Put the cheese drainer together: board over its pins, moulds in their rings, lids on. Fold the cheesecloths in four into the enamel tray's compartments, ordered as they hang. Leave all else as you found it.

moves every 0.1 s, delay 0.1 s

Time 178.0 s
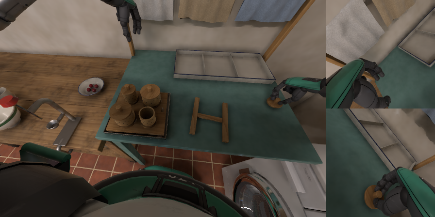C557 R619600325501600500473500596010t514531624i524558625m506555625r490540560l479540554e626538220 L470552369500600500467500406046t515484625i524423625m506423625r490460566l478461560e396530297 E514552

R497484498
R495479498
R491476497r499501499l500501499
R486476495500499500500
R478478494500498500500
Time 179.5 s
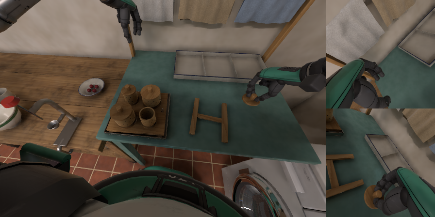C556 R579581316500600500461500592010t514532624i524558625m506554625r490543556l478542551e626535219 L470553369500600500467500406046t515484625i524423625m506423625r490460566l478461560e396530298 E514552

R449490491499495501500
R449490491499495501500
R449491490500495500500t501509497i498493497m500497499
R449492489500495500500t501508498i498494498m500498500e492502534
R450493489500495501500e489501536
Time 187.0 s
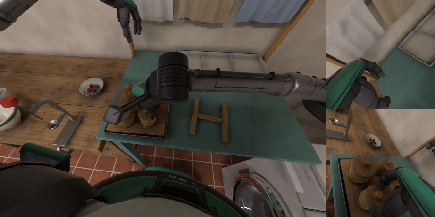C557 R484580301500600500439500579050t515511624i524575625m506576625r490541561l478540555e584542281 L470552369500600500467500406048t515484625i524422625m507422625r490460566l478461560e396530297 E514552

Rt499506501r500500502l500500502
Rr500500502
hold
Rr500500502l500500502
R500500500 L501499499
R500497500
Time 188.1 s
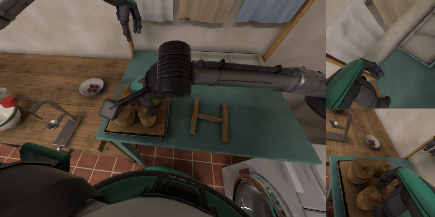C557 R484575301500600500439500579048t515515625i524578625m506578625r490541566l479539560e584540282 L470551369500600500467500406048t515484625i524422625m507422625r490460566l478461560e396530298 E514552

R523474509503508501500 L506479497503501496500
R530474512504510501500 L507473496504502495500
R536475516504513502500 L509468496505502494500
R540476518505514502500 L509465496506502494500
R541477519505514502500e527489481 L510465497506502493500
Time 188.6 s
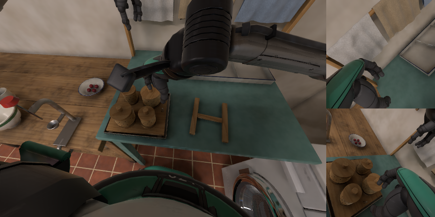C557 R496563307498600505451494587048t515515625i524578625m506578625r490541566l479539560e592535278 L473539368507600506465508407048t515484625i524422625m506422625r490460566l478461560e396528297 E514552

R541477519505514501500 L509466497506502493500
R540477519505514501500 L510467497505502493500
R539477518505513502500 L513469497505502494500e504491503
R538476517505512502500 L517471497505501494500
R539474517505510501500 L522475497504501495500
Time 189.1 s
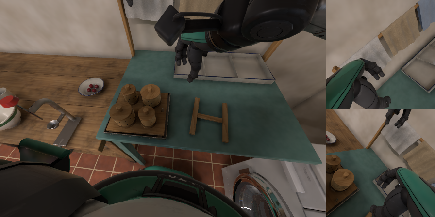C557 R516551317497599515474485595048t515515625i524578625m506578625r490541566l479539560e605530268 L479522366519597515463521409048t515484625i524422625m506422625r490460566l478461560e398524299 E514552

R538470517505507501500e516489480 L528478497503500495500
R537470517504505501500 L531481497503499496500
R536470517504504501500 L533482497503499497500
R536470517504504501500 L533483496503499497500
R536470517505504501500 L534484496502499496500
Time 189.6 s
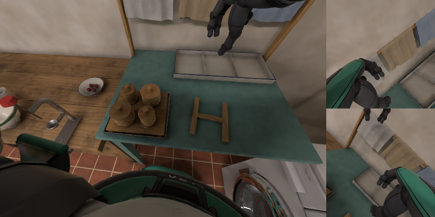C557 R535536326497597523486477596048t515515625i524578625m506578625r490541566l479539560e613527258 L493511365526594521465529411048t515484625i524422625m506422625r490460566l478461560e406520304 E514552

R537469516505504501500 L534484497502499496500
R537468516505504500500 L535484497503499497500
R536469516504504500500 L535485497503499497500
R536470517504504501500 L534485496503499497500
R536470517505504501500e503492492 L533485496502499496500e524487505
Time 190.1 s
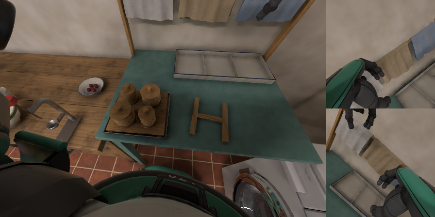C557 R553521334497595530493470595048t515515625i524578625m506578625r490541566l479539560e616524252 L510503364531592525469535412048t515484625i524422625m506422625r490460566l478461560e419515310 E514552

R536468517505504501500 L533484496502499496500
R536467516505504501500 L534482496503499497500
R536469516504504501500 L535485496503499497500
R536468517505504501500 L535484497503499497500
R535469518505504501500 L535485497502499496500
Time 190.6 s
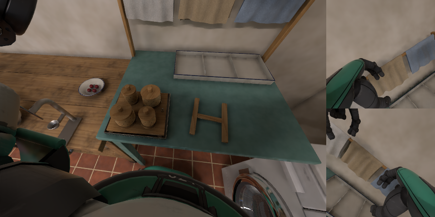C556 R572506343497593537500463593048t515515625i524578625m506578625r490541566l479539560e617521251 L528495362535589529472540413048t515484625i524422625m506422625r490460566l478461560e433510313 E514552

R536470517505505501500 L534484496502499496500
R535471516505504500500 L533484495503499497500
R533473515505504500500 L531485495503499497500e526487495
R527477513504503500500e495490504 L525488496502499497500
R520483509503503501500 L518492498
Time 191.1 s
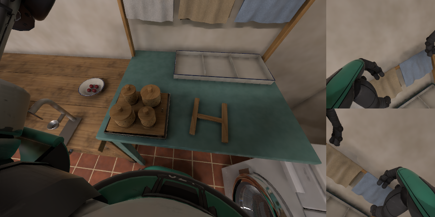C557 R590491352499590544507456589048t515515625i524578625m506578625r490541566l479539560e615517254 L545488360539586533476544414048t515484625i524422625m506422625r490460566l478461560e448504312 E514552

R512488505 L511494499501500498500
R506495503501501500500 L506498499501500499500
L502499500
hold
L500500500
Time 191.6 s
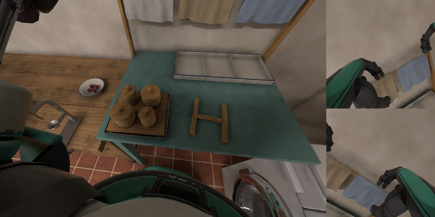C556 R596486355499589547510454588048t515515625i524578625m506578625r490541566l479539560e613514255 L551485360541584534477546414048t515484625i524422625m506422625r490460566l478461560e453502311 E514552

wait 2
E496496
E481476
E458446
E436418
E427406
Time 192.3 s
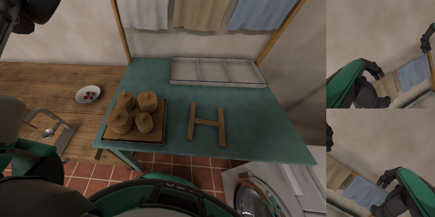C552 R589487359497588547505454588048t515515625i524578625m506578625r490541566l479539560e612516260 L543487362539584537482546413048t515484625i524422625m506422625r490460566l478461560e448503307 E511547

E436418
E459446
hold
hold
hold
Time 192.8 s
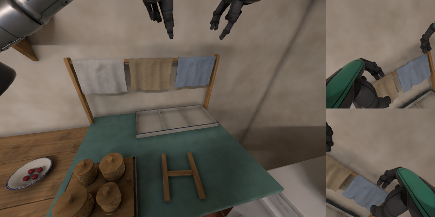C531 R549495375484588544480454586048t515515625i524578625m506578625r490541566l479539560e599524286 L505495365528584546507546412048t515484625i524422625m506422625r490460566l478461560e429511286 E495526

hold
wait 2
R500501500e498504502 L501502501e503507503
R500508501e492518510 L501509502e510527512
R500518502e487534518 L501518503e517547519
R500524504e483543521 L500523504499500500500e521555520
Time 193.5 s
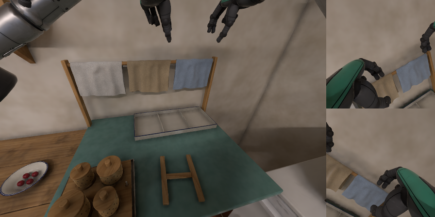C531 R548495375484588544479453586048t515515625i524578625m506578625r490541566l479539560e597526288 L504495365527584546507546412048t515484625i524422625m506422625r490460566l478461560e430514287 E494526

R500524502e483541520 L500524503e522553517
R500513499e483531517 L500514499e523543513
R500503495e485519513 L500504495e522530509
Re490507507 L500497495e514514504
hold
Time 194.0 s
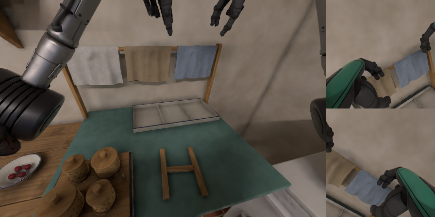C533 R548494371483588544479454586048t515515625i524578625m506578625r490541566l479539560e590533292 L504494361528585545507545411048t515484625i524422625m506422625r490460566l478461560e441527290 E494526

L500499499501500500500
L500501500
R500501501
B502498500
B507492500
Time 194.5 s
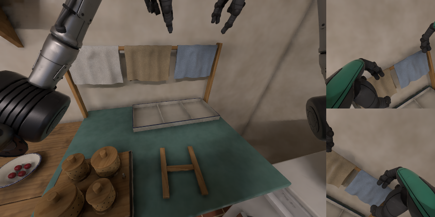C533 R548493371484588544479454586048t515515625i524578625m506578625r490541566l479539560e589533293 L504493361528584546507546411048t515484625i524422625m506422625r490460566l478461560e442528290 E494526

B515484500
B523476500
B530470500
B534466500
B535464500
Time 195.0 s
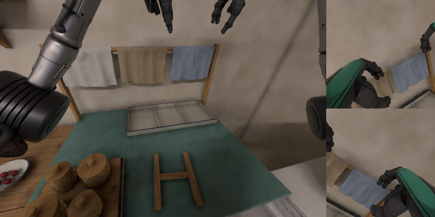C533 R548493371484588544479453586048t515515625i524578625m506578625r490541566l479539560e589533294 L504493361528584546507546412048t515484625i524422625m506422625r490460566l478461560e442528291 E494526

B533465500
B530469500
B525474499
B518481499
B510490500
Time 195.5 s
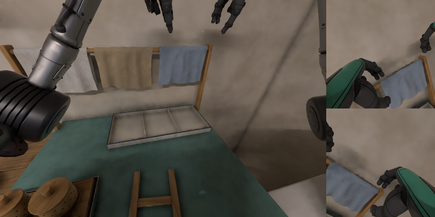C533 R548493371483588544479454586048t515515625i524578625m506578625r490541566l479539560e588533293 L504493361527585546507546411048t515484625i524422625m506422625r490460566l478461560e441528290 E494526

hold
hold
hold
hold
hold
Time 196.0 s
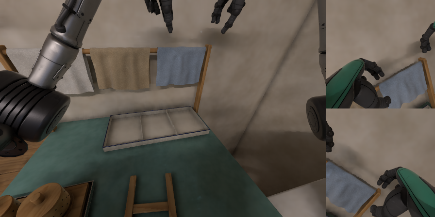C533 R548493371484588544479453586048t515515625i524578625m506578625r490541566l479539560e590533294 L504493361528584546507546412048t515484625i524422625m506422625r490460566l478461560e442528291 E494526

hold
hold
hold
hold
hold
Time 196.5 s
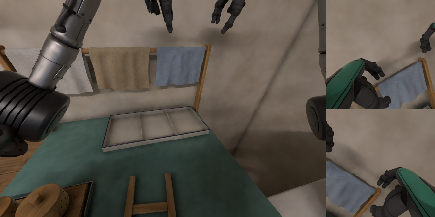C533 R548493371484588544479454586048t515515625i524578625m506578625r490541566l479539560e589533293 L504493361528584546507546411048t515484625i524422625m506422625r490460566l478461560e442528290 E494526

Le496497499
Le487489497
Le478480494
Le476475492
Re500501500 Le478473490
